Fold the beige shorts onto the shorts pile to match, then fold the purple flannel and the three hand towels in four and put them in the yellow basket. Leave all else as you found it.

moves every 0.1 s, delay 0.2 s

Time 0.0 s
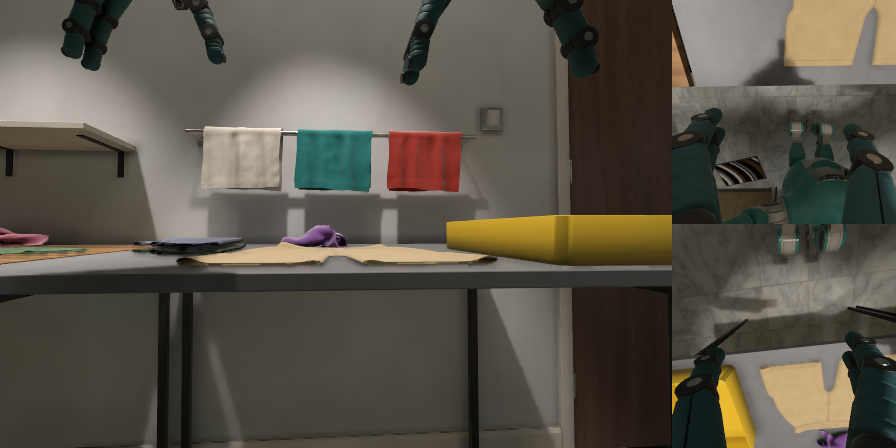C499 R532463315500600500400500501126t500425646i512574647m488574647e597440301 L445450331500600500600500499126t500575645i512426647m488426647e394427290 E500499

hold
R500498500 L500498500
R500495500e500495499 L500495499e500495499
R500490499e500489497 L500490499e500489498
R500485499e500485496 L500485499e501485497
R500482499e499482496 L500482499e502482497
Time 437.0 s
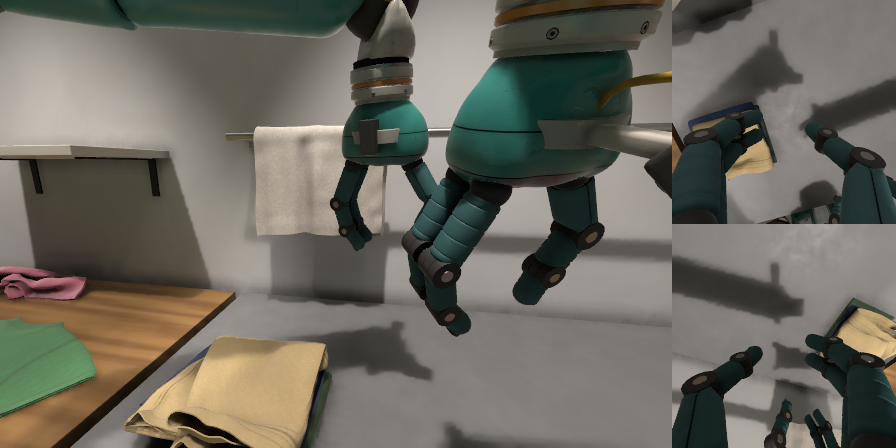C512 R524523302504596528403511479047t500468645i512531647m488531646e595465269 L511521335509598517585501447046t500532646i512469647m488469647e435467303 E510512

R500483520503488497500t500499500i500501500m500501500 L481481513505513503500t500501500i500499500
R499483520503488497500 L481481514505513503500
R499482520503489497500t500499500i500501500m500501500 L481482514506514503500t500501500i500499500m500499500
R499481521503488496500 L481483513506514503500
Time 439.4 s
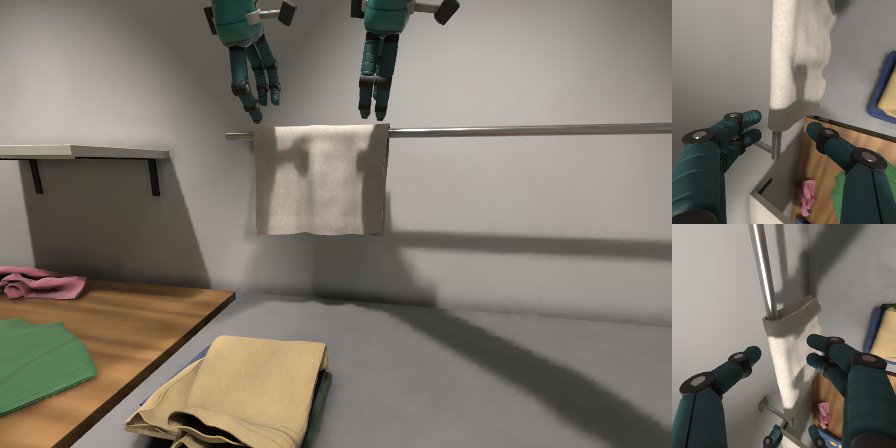C512 R512477371497583556479554419049t500466645i512533647m488533646e555448278 L466476380510584554487555417049t500534646i512468647m488467647e411450296 E510512

L500499502501500500500
hold
L500500500
hold
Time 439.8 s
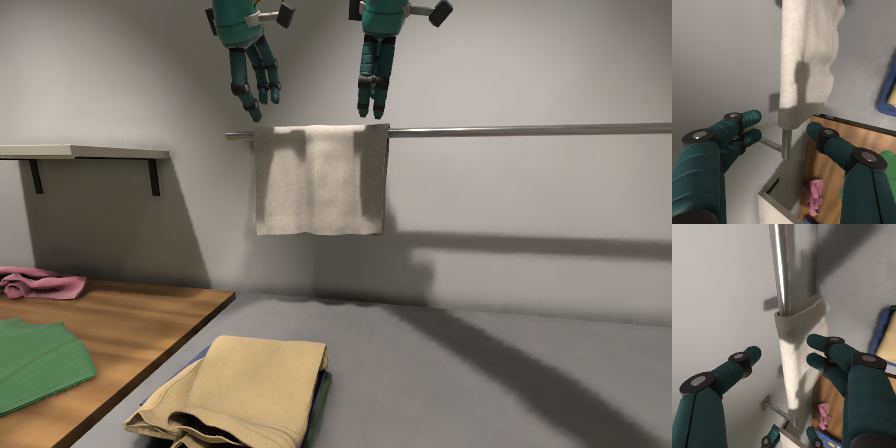C512 R512476374497582557481555419049t500466645i512533647m488533646e549448279 L465475383510583555484556419049t500534646i512468647m488467647e413449296 E510512

hold
R500502502 L500501502
R500504504 L501503504
R500507506 L502505506
R500508508 L502506507
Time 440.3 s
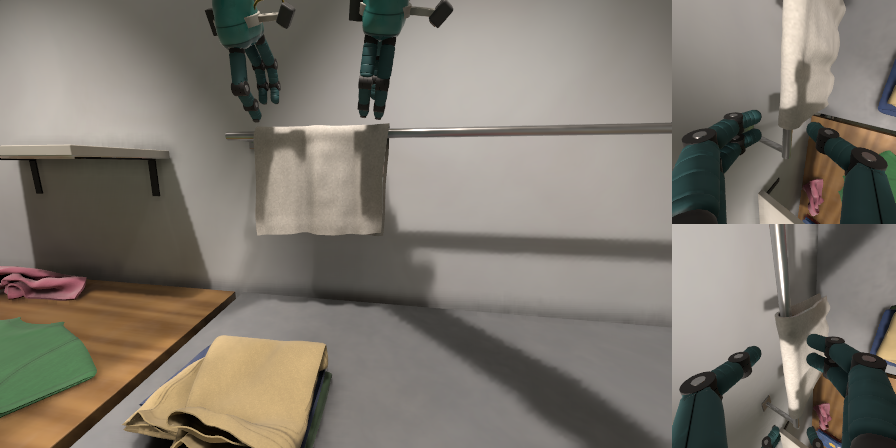C512 R512476374497582557481556419049t500466645i512533647m488533646e549449279 L465475383510583555485556419049t500534646i512468647m488467647e413450296 E510512

R500510508 L503508507
R500511508 L502509507
R500513507501500500500 L501509507
R500513506 L501509505
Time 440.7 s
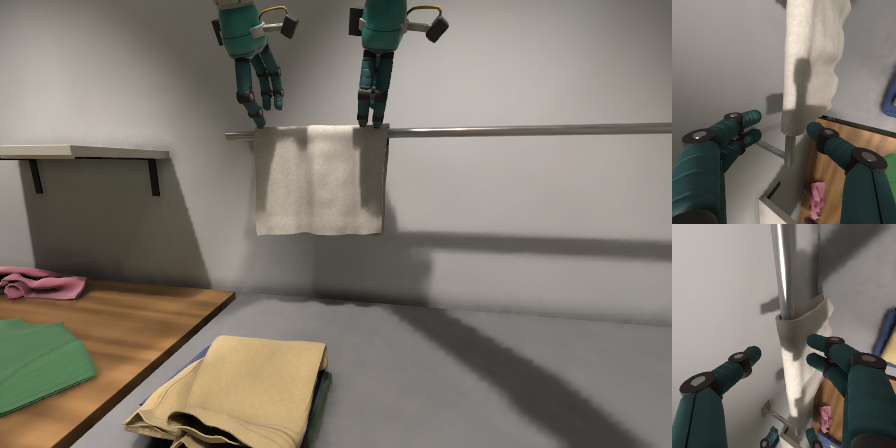C512 R512480378497582557481555419049t500466645i512533647m488533646e545451279 L466478386510583555485556419049t500534646i512468647m488467647e416451297 E510512

R501513504 L502510503
R500514502 L501510501
R500515502 L500510500
R500515501 L499510499
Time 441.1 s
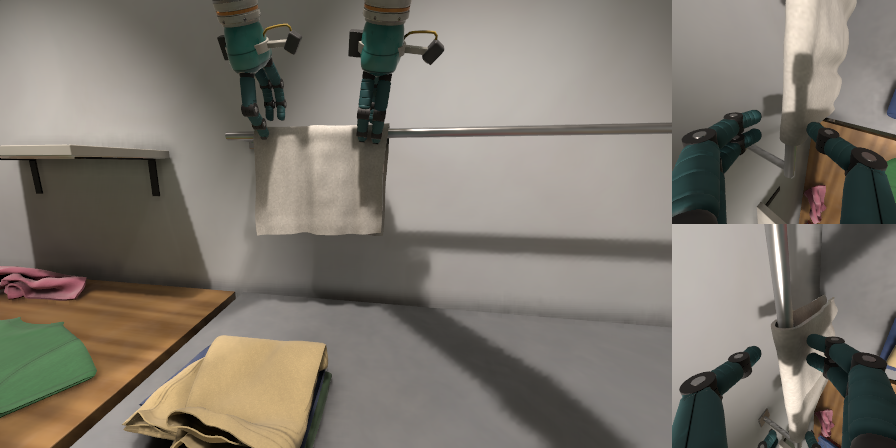C512 R512485380497582557481556419049t500466645i512533647m488533646e543454280 L467482388510583555485556419049t500534646i512468647m488467647e417453298 E510512

R499510498 L499509497
R499505496 L499508495
R499502494 L499505495
R500502494 L499504496
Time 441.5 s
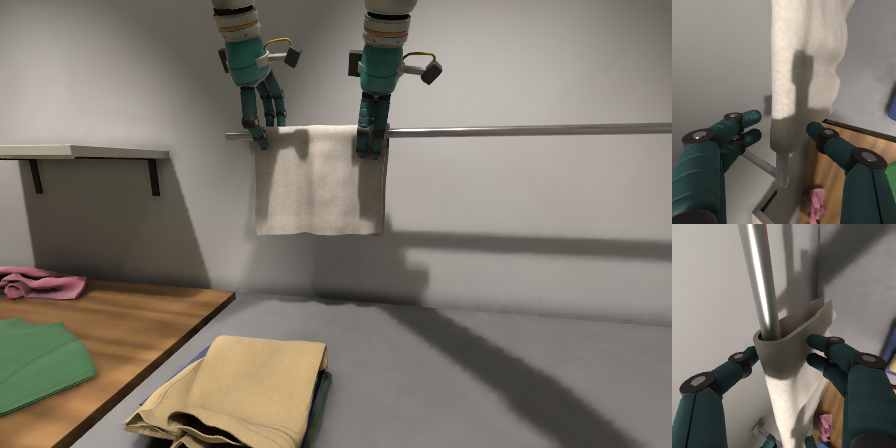C512 R512491380497582558481556419049t500466645i512533647m488533646e546457281 L467487388510583555485556419049t500534646i512468647m488467647e415455298 E510512

R500501496
L500501499
hold
Rt500502500
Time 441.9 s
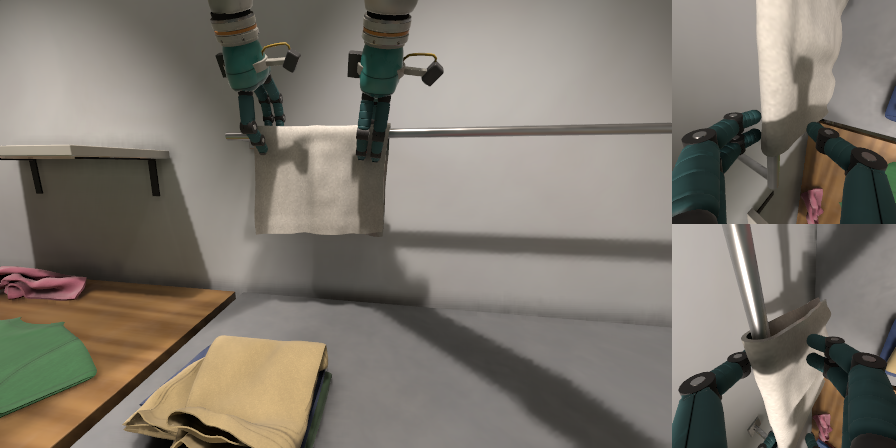C512 R512492378498582558481556420051t500465646i512533647m488533646e550458281 L466489386510583555485556419049t500534646i512467647m488467647e413456298 E510512

hold
hold
Rt500503500
hold
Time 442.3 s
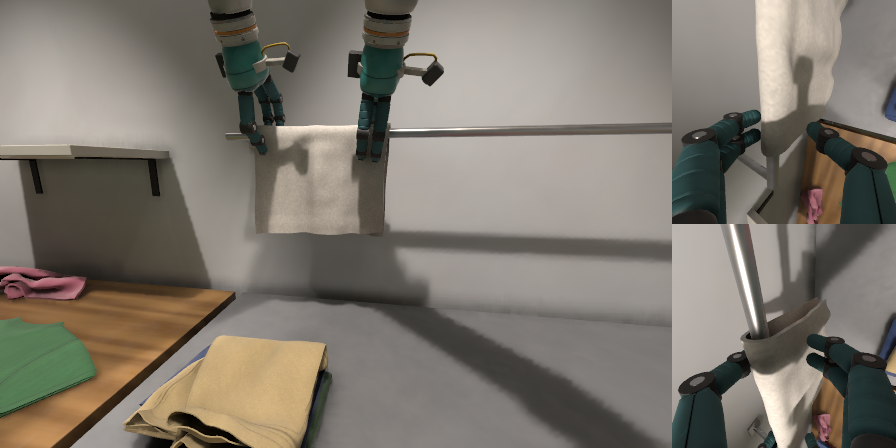C512 R512492378497582557481556419051t500464646i512533647m488533646e550458281 L466489386510583555485556419049t500534646i512467647m488467647e413456298 E510512

hold
Rt500504499
hold
hold
